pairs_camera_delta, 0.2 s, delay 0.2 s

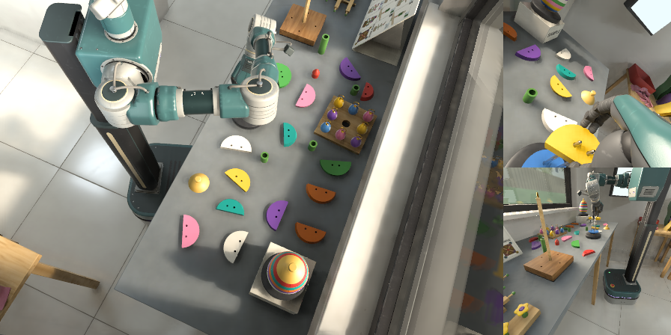R -14 -240 1282, -10 48 87, -38 79 -48, 47, tips 15 14 125, 24 76 126, 7 76 125, -10 43 56, -22 42 51. Base. Camera 2061, 4 -38 -93

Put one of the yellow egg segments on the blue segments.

position x=+0 y=+0 z=+0 grip=+7 thumb thumb_x=+0 thumb_y=-4 thumb_z=+0 index index_x=+0 index_y=+4 index_z=+0 middle middle_x=+0 middle_y=+4 middle_z=+0 ring ring_x=+0 ring_y=+0 ring_z=+0 little little_x=+0 little_y=+0 little_z=+0 | base forward=+0 left=+0 turn_left=+0.0
